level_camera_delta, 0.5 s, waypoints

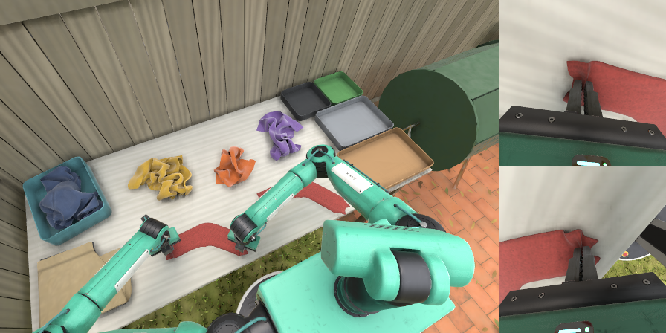R -2 1052 293, 0 100 0, 91 0 -40, 2. L -291 1052 281, 0 100 0, 85 0 53, 6. Base. Camera 1067, 2 85 53, 100 -2 0

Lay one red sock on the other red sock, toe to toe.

R499496502500500500499 L500495501500500500501 B500500500
